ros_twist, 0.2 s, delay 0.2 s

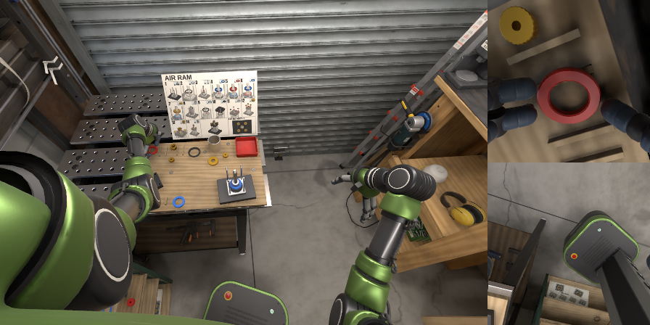R 500 -223 181, 0 0 -100, -71 -70 0, 126, tips 0 -75 146, 12 74 147, -12 74 147. L 582 616 21, -8 19 -98, 99 -11 -10, 47, tips 0 33 129, 12 -31 131, -12 -31 131. Base. Camera 102 22 859, 53 16 -83, 29 -96 0

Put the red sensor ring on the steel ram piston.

right_twist: {linear: {x: 0.000, y: 0.000, z: 0.000}, angular: {x: 0.00, y: 0.00, z: 0.00}}
right_gripper: {position: 0.126}
right_thumb: {thumb_x: 0.000, thumb_y: 0.000, thumb_z: 0.000}
right_index: {index_x: 0.000, index_y: 0.000, index_z: 0.000}
right_middle: {middle_x: 0.000, middle_y: 0.000, middle_z: 0.000}
left_twist: {linear: {x: 0.002, y: -0.001, z: -0.002}, angular: {x: 0.00, y: 0.00, z: 0.00}}
left_gripper: {position: 0.035}
left_thumb: {thumb_x: 0.000, thumb_y: -0.012, thumb_z: 0.000}
left_index: {index_x: 0.000, index_y: 0.014, index_z: 0.003}
left_middle: {middle_x: 0.000, middle_y: 0.011, middle_z: 0.003}
cmd_vel: {linear: {x: 0.000, y: 0.000}, angular: {z: 0.00}}
